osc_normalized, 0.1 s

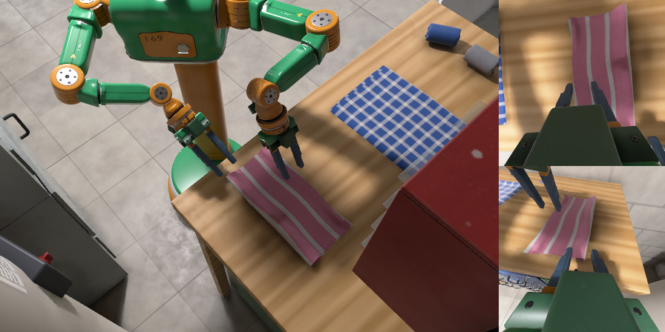R 391 153 946, 52 67 -53, 78 -62 -2, 37. L 402 317 962, 27 31 -91, 70 -71 -4, 36. Camera 919 276 1906, -48 -6 -87, -6 100 -3

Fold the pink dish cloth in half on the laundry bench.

[0.003, -0.001, -0.005, 0.000, 0.000, 0.000, 0.08, -0.049, -0.059, -0.004, -0.028, 0.024, 0.000, 0.10]
